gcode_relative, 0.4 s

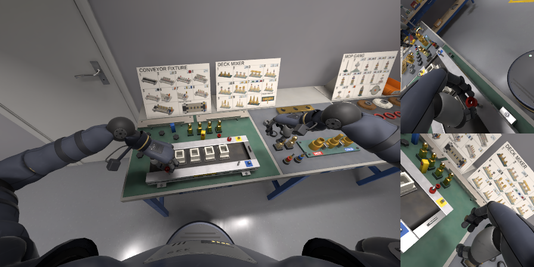R 475 -308 169, 0 0 -100, 91 42 0, 30, tips 15 24 124, 23 69 125, 6 69 126, -10 40 66, -21 39 59. L 359 130 115, -1 0 -100, 13 99 0, 15, tips 15 -31 124, 24 -62 125, 6 -60 125, -10 -43 56, -22 -41 51. Base. Head 0 50. Camera 127 0 602, 64 0 -77, 0 -100 0

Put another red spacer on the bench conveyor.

T1 G91 G1 X0.0 Y0.0 Z0.0 A0.0 B0.0 C0.0 S30.4
T2 G91 G1 X0.4 Y0.1 Z-12.5 A-0.3 B0.2 C0.0 S0.4
